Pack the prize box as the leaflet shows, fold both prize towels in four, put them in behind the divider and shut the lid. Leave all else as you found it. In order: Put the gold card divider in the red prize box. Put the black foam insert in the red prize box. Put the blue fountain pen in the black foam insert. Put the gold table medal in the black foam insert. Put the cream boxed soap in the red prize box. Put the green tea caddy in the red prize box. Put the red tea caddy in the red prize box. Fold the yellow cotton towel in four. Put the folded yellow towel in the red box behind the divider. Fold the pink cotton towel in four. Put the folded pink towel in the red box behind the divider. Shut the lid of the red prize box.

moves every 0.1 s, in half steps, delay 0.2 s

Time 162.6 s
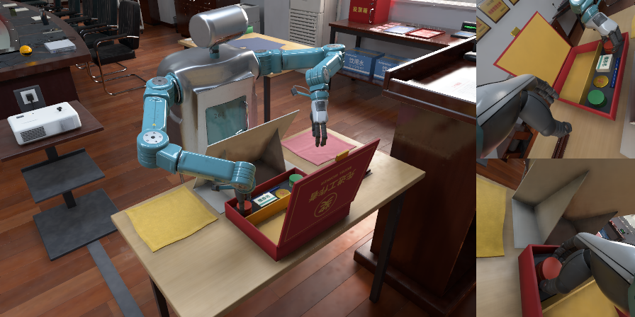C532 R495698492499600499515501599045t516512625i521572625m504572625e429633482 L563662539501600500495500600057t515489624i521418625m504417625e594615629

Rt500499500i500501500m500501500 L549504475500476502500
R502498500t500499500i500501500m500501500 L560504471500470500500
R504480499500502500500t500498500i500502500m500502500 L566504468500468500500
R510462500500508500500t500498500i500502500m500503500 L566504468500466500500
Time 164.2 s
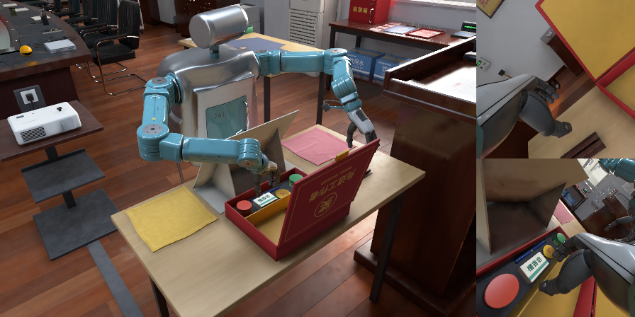C532 R515683495499600500568501574058t516510625i521583625m504583625e432627482 L597665522500600501439500580057t515489624i521418625m504417625e592616614

R500500500500500500500
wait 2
B499498500
B498494500
B495487500
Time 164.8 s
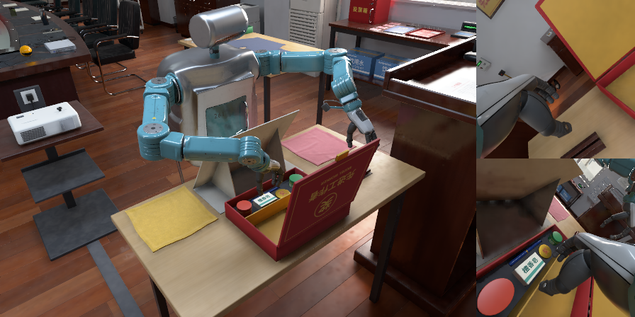C532 R516682495499600500570501572058t516510625i521583625m504583625e431626482 L597665522500600501440500580057t515489624i521418625m504417625e592616614

B492479500
B489472500
B487466500
B485460500
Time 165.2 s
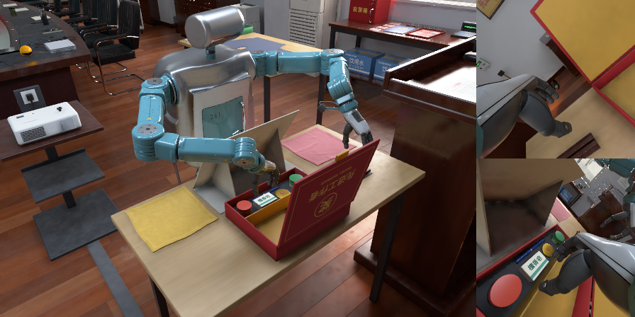C532 R509682493499600500570501572058t516510625i521583625m504583625e423626479 L590665520500600500440500580057t515489624i521418625m504417625e583616612

B483454500
B480449500
B479445500
B478442500
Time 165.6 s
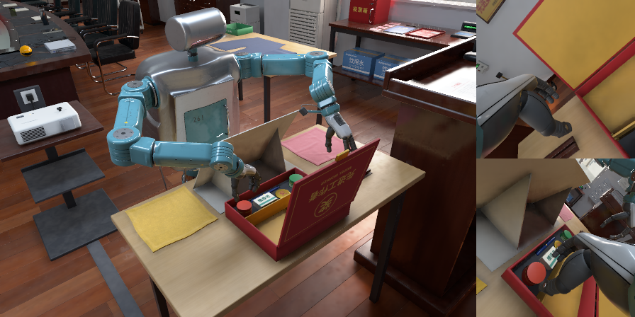C532 R490682487499600500570501572058t516510625i521583625m504583625e403626473 L571665514500600500440500580057t515489624i521418625m504417625e563616606

B476439501
B475436501
B475434500
B475434500
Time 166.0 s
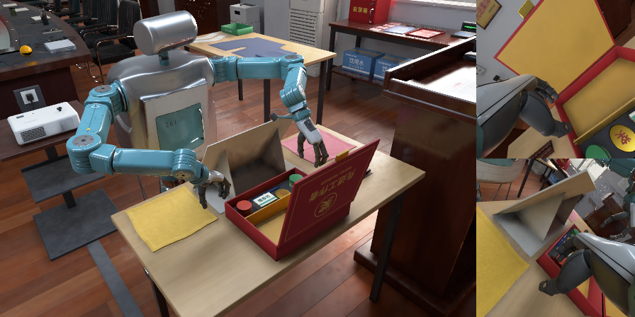C532 R463682479499600500570501572058t516510625i521583625m504583625e375626464 L545665506500600501439500580057t515489624i521418625m504417625e536616597

B475434500
B475435500
B476437500
B477439500
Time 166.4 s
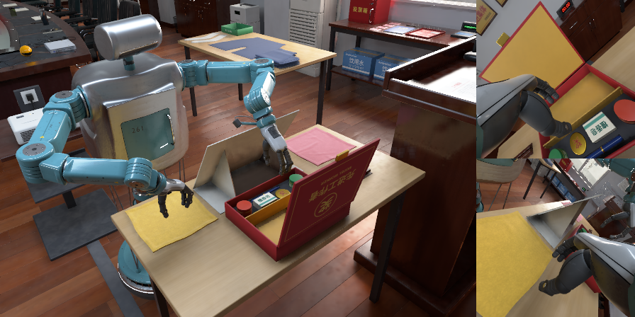C532 R433682470499600500570501572058t516510625i521583625m504583625e345626455 L515665497500600501439500580057t515489624i521418625m504417625e506616588

B478442500
B479446500
B481450500
B483455500
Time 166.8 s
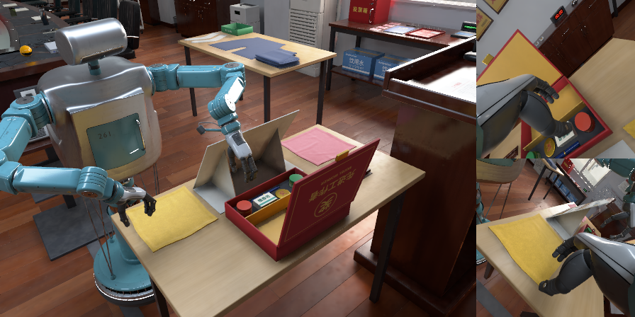C532 R406682461499600500570501572058t516510625i521583625m504583625e319626447 L487665488500600501439500580057t515489624i521418625m504417625e480616580

B485461501
B487467501
B490474500
B492481500
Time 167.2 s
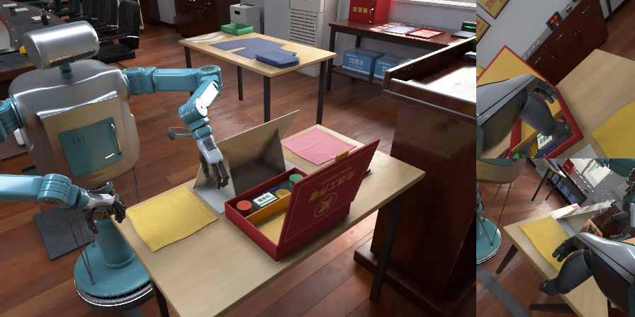C532 R387682455499600500569501572058t516510625i521583625m504583625e301626441 L468664483501600501439500579057t515489624i521418625m504417625e461616575

B495487500
hold
hold
hold
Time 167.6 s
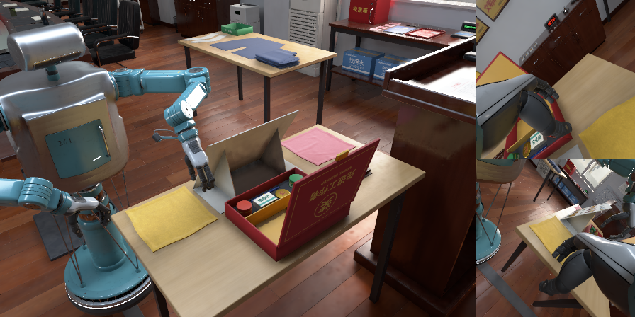C532 R379682453499600500569501572058t516510625i521583625m504583625e295626439 L460664480501600501439500579057t515489624i521418625m504417625e455616573

hold
hold
hold
hold
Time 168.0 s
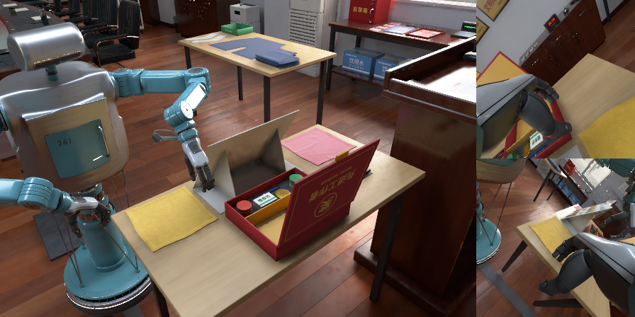C532 R379682453499600500569501572058t516510625i521583625m504583625e295626440 L461665481500600501439500579057t515489624i521418625m504417625e456616573

R514504502500512500500t499501500i500498500m500498500 L505520503500494500500t500498500i500502500m500502500
R529508505500524500500t499507500i500493500m500493500 L507544507500488500500t500492500i500507500m500507500
R544514509500536500500t500512500i500488500m500488500 L512568512500480500500t500488500i500512500m500512500
R552518509500546500500t500511500i500489500m500489500 L517580515498476500500t500496500i500504500m500505500
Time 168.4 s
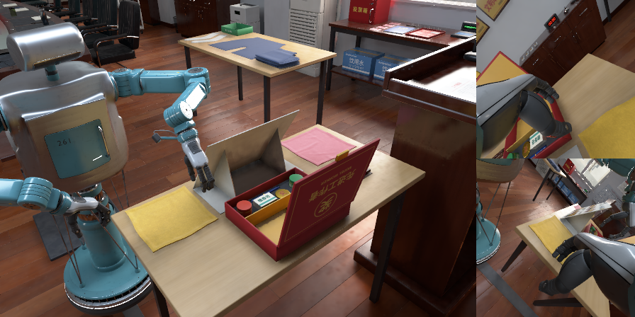C532 R381683453499600500573501568056t515511625i521582625m504582625e296626440 L461667481500600501437500578055t515488624i521419625m504418625e455618573

R558520508500550498500t500504500i500495500m500495500 L517590517498474500500t500491499i499505499m500502499
R560520508500552498500t500504500i500497500m500497500e538484506 L517592517500474500500t500501500i500502500m500502500e497536494
R563518509500552498500t500503499 L511586518500476500500t500497500i500504500m500505500e495532495
R561516510498552498500t501512498i500492499m500495499 L505576519500482500500t500500501i500500501m500501500e496532499
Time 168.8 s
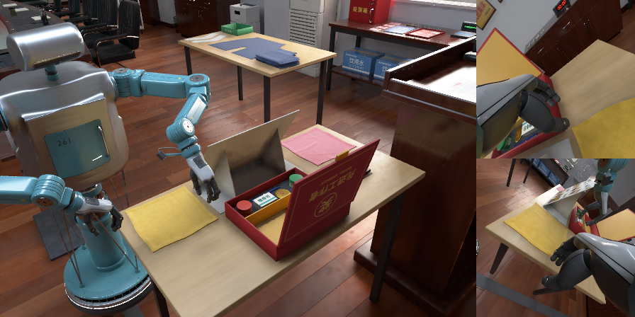C532 R392687455499600500591501541034t515521625i521570625m504571625e303625441 L464684484500600500425500566036t515478624i521427625m504426625e455626572

R561518510498554498500t500501500i499500500m500499500 L498558521500490500500t501485497i500508498m500504499
R561522510500554500500i500502500m500501500 L491540520500496500500t500499500i500501500m500501500
R563518509500554498500 L492520512t500493499i500505499m500503500
R561518510498552498500 Lt499505501i500497501m500500501
